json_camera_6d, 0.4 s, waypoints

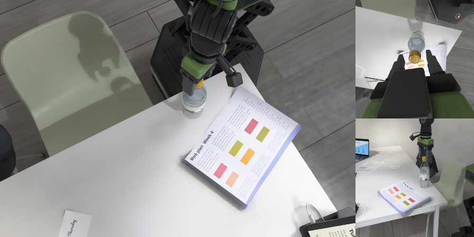R 47 -92 784, -7 37 93, 65 -69 32, 58. Camera 1671, 1 -31 -95
{"arm": {"position": [0.047, -0.092, 0.784], "rotation": [-0.761, -0.622, 0.186, 0.645, -0.692, 0.324], "gripper": 0.058}}

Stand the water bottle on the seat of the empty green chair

{"arm": {"position": [0.046, -0.091, 0.786], "rotation": [-0.987, -0.029, -0.156, -0.047, -0.887, 0.460], "gripper": 0.058}}
